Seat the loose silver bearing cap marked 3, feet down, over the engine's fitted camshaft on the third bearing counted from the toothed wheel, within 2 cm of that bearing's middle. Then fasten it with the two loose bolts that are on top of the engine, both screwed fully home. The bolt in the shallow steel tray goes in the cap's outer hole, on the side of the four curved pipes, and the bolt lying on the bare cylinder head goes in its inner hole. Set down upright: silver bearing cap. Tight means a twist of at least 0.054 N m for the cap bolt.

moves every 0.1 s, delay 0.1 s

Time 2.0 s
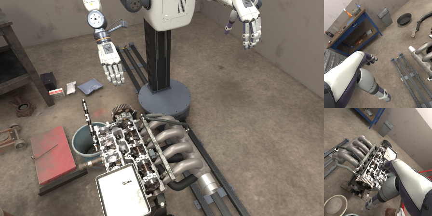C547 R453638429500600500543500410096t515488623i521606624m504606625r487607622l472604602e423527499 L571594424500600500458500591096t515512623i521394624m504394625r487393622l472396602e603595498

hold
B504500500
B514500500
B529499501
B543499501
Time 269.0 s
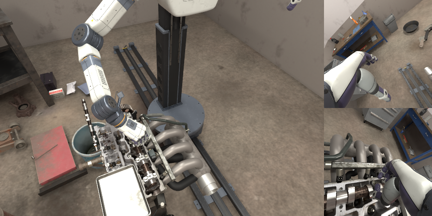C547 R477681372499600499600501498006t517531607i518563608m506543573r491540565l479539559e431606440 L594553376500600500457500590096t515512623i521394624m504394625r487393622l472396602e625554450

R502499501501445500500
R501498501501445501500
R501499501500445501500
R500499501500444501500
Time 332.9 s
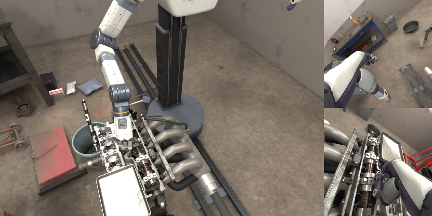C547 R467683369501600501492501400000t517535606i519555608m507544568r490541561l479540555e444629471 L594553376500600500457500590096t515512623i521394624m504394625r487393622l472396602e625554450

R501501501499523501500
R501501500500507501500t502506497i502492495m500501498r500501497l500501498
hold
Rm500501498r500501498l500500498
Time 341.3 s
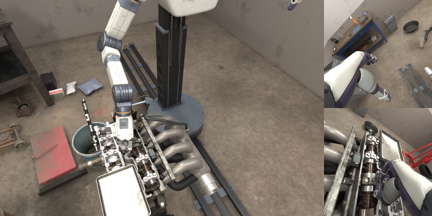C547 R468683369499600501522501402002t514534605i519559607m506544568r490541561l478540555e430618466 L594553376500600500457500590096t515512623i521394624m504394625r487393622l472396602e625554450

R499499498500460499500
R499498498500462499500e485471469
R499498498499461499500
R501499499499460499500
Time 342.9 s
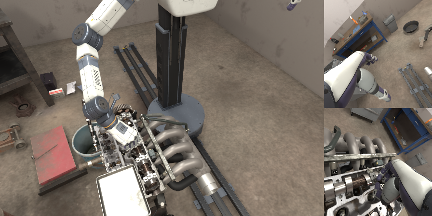C547 R469682368501600500589500454000t517534607i519554608m506544574r490540566l479539560e424607451 L594553376500600500457500590096t515512623i521394624m504394625r487393622l472396602e625554450

R499502503500545500500t501505497m500500497r500500498e515534545
R499501502500546500500r500500497l501500497e524538542
R500501501500547500500m500500497r500500497
R500501501499549501500t502505498i501495498m500500497l501500498e550543535
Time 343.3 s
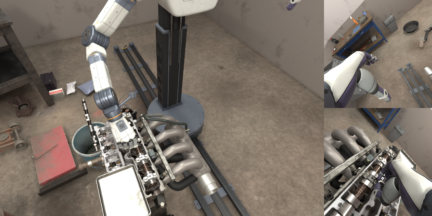C547 R468683369500600501545501411000t517535606i519556608m506544572r490540563l479539557e433621467 L594553376500600500457500590096t515512623i521394624m504394625r487393622l472396602e625554450

R500501501499551501500m500500497r500501498l500500498
R500501501499554501500
R501501501499545501500t502507497i501493497m500500497r500501497l500500498
R501501501499525501500
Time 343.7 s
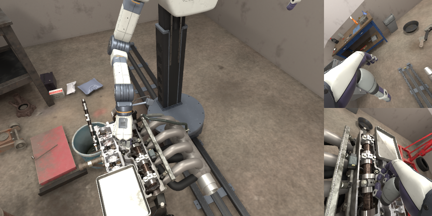C547 R468683369501600501475501403000t517535606i519556608m506544568r491541561l479539555e460636474 L594553376500600500457500590096t515512623i521394624m504394625r487393622l472396602e625554450

Rt502508497i501492496m500500497r499500497l501501498
hold
Rm500501497r500501498l500501498
Rt501504498i501495498m500500499r500501499l500500499
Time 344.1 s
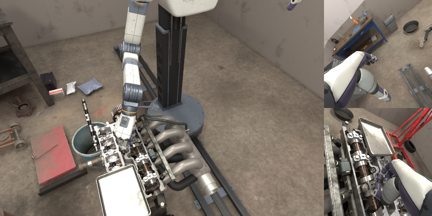C547 R468683369500600500463500407000t516535606i518556608m507544565r490541558l479540553e463637474 L594553376500600500457500590096t515512623i521394624m504394625r487393622l472396602e625554450

Rt500500499i500499500m500500501r500500501l500499501
R501501499500490500500t500498500i500502500
R501501499500470500500t500496501i500503500
R499501499499454500500
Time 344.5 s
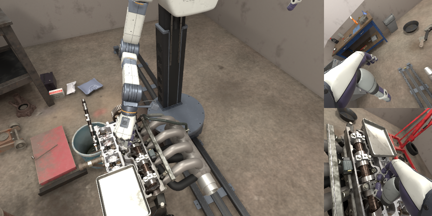C547 R469683369500600501481501402001t516534605i518558608m507544565r490541559l479539553e456634474 L594553376500600500457500590096t515512623i521394624m504394625r487393622l472396602e625554450

R498501499499449500500t500497501
R499501499499450499500
R499501499500452499500
R499499498499455499500t500501501i499502500m500499503r500500502l500500501e468461464
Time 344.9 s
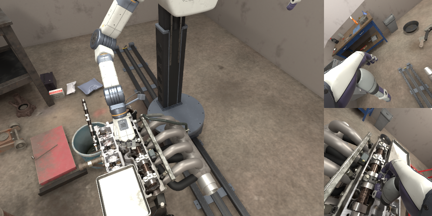C547 R469683369499600501550501413005t516532606i519559608m507544565r490541559l479539554e429617464 L594553376500600500457500590096t515512623i521394624m504394625r487393622l472396602e625554450

R499499498499454499500
R501499499499453499500i499502500m500500502
R501498499500463499500l501500501
R501498499500481499500
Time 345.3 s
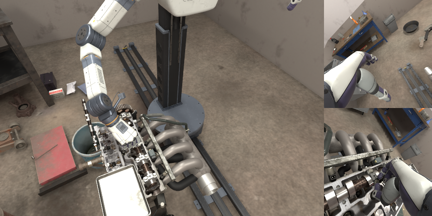C547 R468683368499600500591500458005t516533607i518562608m507544568r490541560l478539555e427609450 L594553376500600500457500590096t515512623i521394624m504394625r487393622l472396602e625554450

R501499501
hold
Ri500499499
Rt501505500m500500506r500499505l500500504
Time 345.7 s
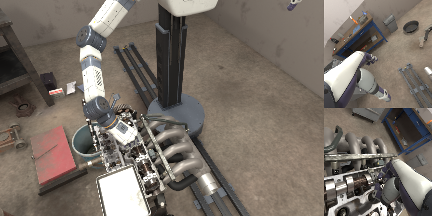C547 R469683368500600500593500462005t516533607i518563609m507544568r490541561l479539555e428610450 L594553376500600500457500590096t515512623i521394624m504394625r487393622l472396602e625554450

R500501500t501504500
Rt501500500
Rt501500498i501496498m500500501
R500501500500511500500t501503497i501493497m500500497r500501498l500500498
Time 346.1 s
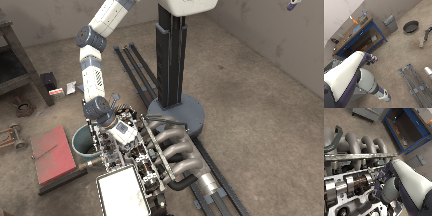C547 R469683368500600500592500462004t517534607i518563608m507544574r490540566l479539559e428610450 L594553376500600500457500590096t515512623i521394624m504394625r487393622l472396602e625554450

R500501500500530500500t501507496i502491496r500500497e493505523
R500500501500543500500i501493497m500500497r500500497l501500497e504521539
R500499502500548500500t501505499i501496499m500500497r500500497l501501498e516531543
R500500501499549500500m500500497r500500497l501501498
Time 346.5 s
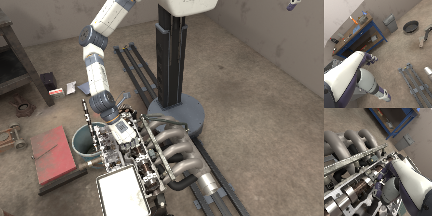C547 R468683369500600501561501421000t517536605i519557606m507544570r490540562l479540556e430616462 L593553376500600500457500590096t515512623i521394624m504394625r487393622l472396602e625554450

R501500500499550500500t502505498i501497498m500500497r500500497l500500498e543539536
R501500500499551500500t501506498i500495498m500500497r500500497l500500498
R501500500500553501500t501507497m500500497l500500498
R501500500500552501500m500500497r500501498l500501498e572532509
